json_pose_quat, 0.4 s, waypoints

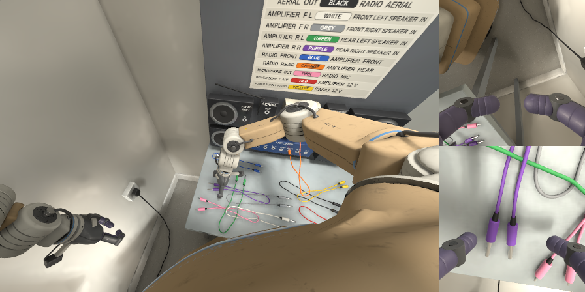R 360 -164 43, 6 13 -99, -91 42 0, 69, tips 0 -43 144, 0 43 144. L 317 218 174, 11 -17 -98, 84 54 0, 21, tips 0 19 130, 0 -19 131. Base. Head -26 50. Camera 86 -33 712, 57 -28 -77, -43 -90 0
{"right": {"position": [0.360, -0.164, 0.043], "rotation": [0.063, -0.537, 0.841, 0.040], "gripper": 0.069, "thumb": [0.000, -0.043, 0.144], "index": [0.000, 0.043, 0.144]}, "left": {"position": [0.317, 0.218, 0.174], "rotation": [0.091, 0.479, 0.872, -0.049], "gripper": 0.021, "thumb": [0.000, 0.019, 0.130], "index": [0.000, -0.019, 0.131]}, "base": [0.000, 0.000, 0.000], "head": [-0.450, 0.880]}

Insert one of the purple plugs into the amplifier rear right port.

{"right": {"position": [0.340, -0.141, 0.045], "rotation": [0.017, -0.517, 0.847, 0.120], "thumb": [0.000, -0.042, 0.144], "index": [0.000, 0.042, 0.144]}, "head": [-0.449, 0.879]}
